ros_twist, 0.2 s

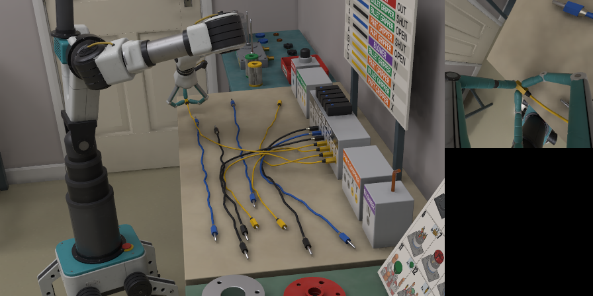R 410 73 22, 13 52 -85, -20 -82 -53, 13, tips 0 -12 166, 13 6 166, -12 5 165. Base. Camera -250 -1905 877, 33 83 -45, 91 -40 -6

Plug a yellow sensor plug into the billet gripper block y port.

twist: {linear: {x: 0.023, y: -0.012, z: 0.015}, angular: {x: 0.06, y: -0.03, z: -0.13}}
gripper: {position: 0.000}
thumb: {thumb_x: 0.000, thumb_y: -0.005, thumb_z: 0.005}
index: {index_x: 0.000, index_y: 0.000, index_z: 0.000}
middle: {middle_x: -0.005, middle_y: 0.005, middle_z: 0.005}
cmd_vel: {linear: {x: 0.000, y: 0.000}, angular: {z: 0.00}}
